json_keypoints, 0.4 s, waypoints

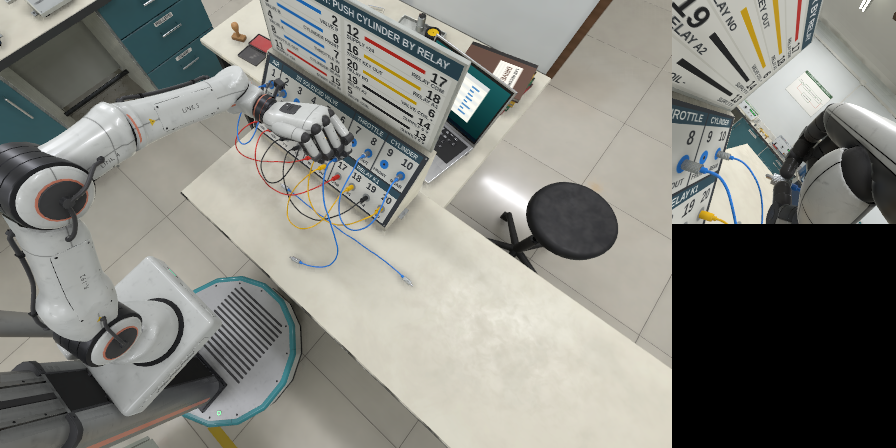R 682 -135 254, -2 -68 -74, 31 -70 64, 0, tips 25 53 155, 26 80 157, 9 64 89, -15 61 79, -31 59 72. Base. Camera 385 -414 892, 24 26 -93, 65 -76 -5
{"arm": {"points": [683.5, -53.7, 342.5, 678.5, -128.0, 247.8, 684.7, -142.0, 260.6], "thumb": [25.1, 52.8, 154.6], "index": [25.9, 79.6, 156.6], "middle": [9.2, 64.1, 88.7], "ring": [-14.7, 61.1, 79.1], "little": [-31.2, 59.5, 71.9]}, "base": [0.0, 0.0, 0.000]}

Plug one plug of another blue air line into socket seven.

{"arm": {"points": [720.5, -17.7, 304.7, 721.9, -95.4, 212.7, 730.2, -108.1, 225.8], "thumb": [26.5, 66.3, 148.2], "index": [27.9, 67.0, 150.2], "middle": [9.2, 63.3, 89.3], "ring": [-15.0, 61.6, 78.5], "little": [-30.3, 59.1, 72.5]}, "base": [0.1, 0.1, 0.000]}
